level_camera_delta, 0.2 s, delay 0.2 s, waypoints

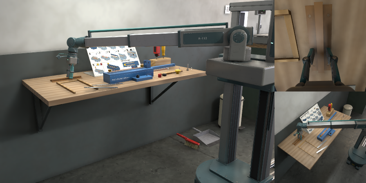R -470 386 1773, -17 98 -12, -56 0 83, 36. Base. Camera 1227, 0 27 96, 100 1 0

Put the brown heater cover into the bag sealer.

R500500500500501500473 B500500500
